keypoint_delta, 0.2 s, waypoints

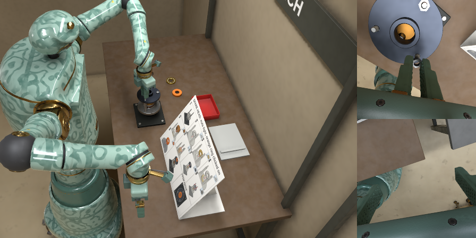R -74 971 544, 0 100 0, 11 0 -99, 110. L -103 1109 1146, -1 100 0, 58 1 -81, 12. Base. Camera 1290, 3 74 67, 100 -5 0

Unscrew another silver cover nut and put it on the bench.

R500500500 L493484517496500503503500496 B500500500
